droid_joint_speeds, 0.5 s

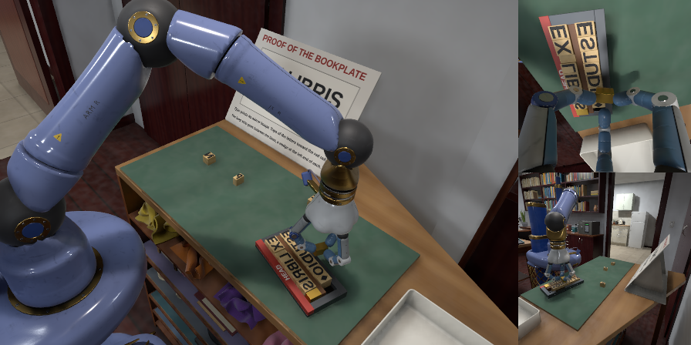R joints 4 40 -44 93 31 61 -12, 471 -276 72, 0 1 -100, 71 -71 -1, 22, tips 0 -22 133, 18 12 133, -13 7 130. Torso joints 452. Base. Camera 55 -555 642, 51 59 -62, 77 -64 4

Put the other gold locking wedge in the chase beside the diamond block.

[0.34, 0.10, 0.13, -0.15, -0.01, 0.00, -0.50, 0.94, 0.000, 0.000, 0.000, 0.000, 0.000, 0.000, 0.000, 0.000, 0.000, 0.000, 0.000, 0.000, 0.000]
